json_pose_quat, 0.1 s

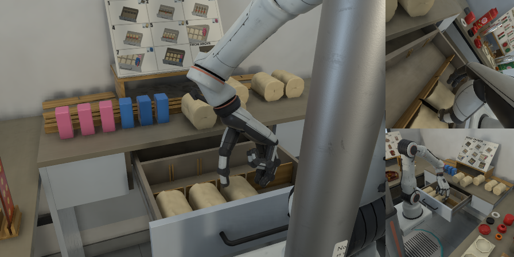R 376 -14 95, -26 20 -95, 0 -98 -20, 83, tips 21 14 177, 34 119 178, 9 119 178, -14 57 94, -30 55 85. Base. Camera -231 335 583, 85 -30 -44, -34 -94 -1
{"arm": {"position": [0.376, -0.014, 0.095], "rotation": [0.102, -0.986, -0.014, 0.129], "gripper": 0.083, "thumb": [0.021, 0.014, 0.177], "index": [0.034, 0.119, 0.178], "middle": [0.009, 0.119, 0.178], "ring": [-0.014, 0.057, 0.094], "little": [-0.030, 0.055, 0.085]}, "base": [0.000, 0.000, 0.000]}

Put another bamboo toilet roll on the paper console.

{"arm": {"position": [0.376, -0.014, 0.089], "index": [0.034, 0.118, 0.178], "little": [-0.030, 0.055, 0.084]}}
